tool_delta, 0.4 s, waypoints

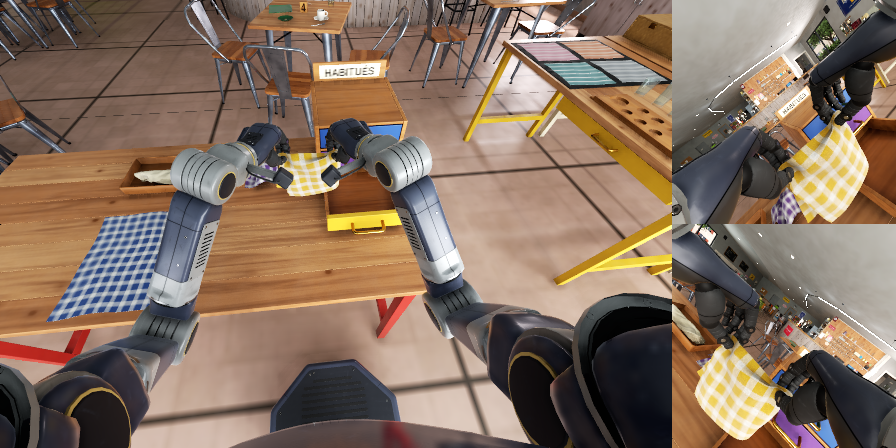R -1 382 472, -22 87 45, -38 -50 78, 0, tips 18 46 121, 22 60 126, 3 60 125, -13 54 121, -27 55 109. L -125 381 459, 13 87 48, -21 50 -84, 0, tips 18 -46 122, 22 -60 126, 4 -57 126, -13 -51 122, -28 -53 110. Base. Head -6 54. Camera 663, 0 81 58, 100 0 0

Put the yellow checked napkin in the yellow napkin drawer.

R344493515497500500501t500515493i499486495m501494497r500500500l500500500 L618421565502499500500t500482491i498517494m500507497r500500500l500500500 B500500500
